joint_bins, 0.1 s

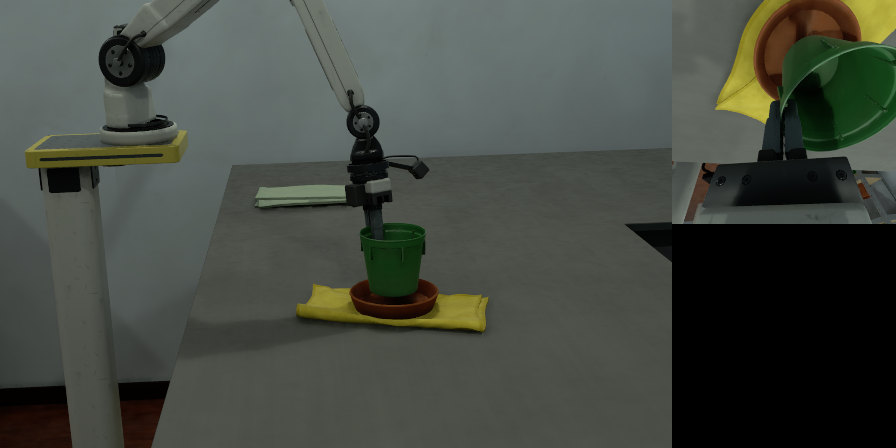R joints 19 46 110 -18 18 -32, 517 -163 121, 8 -13 -99, 49 -86 15, 2. Camera 396 -1712 571, 3 96 -27, 100 -4 -3

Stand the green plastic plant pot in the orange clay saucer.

128 130 127 127 127 129 0
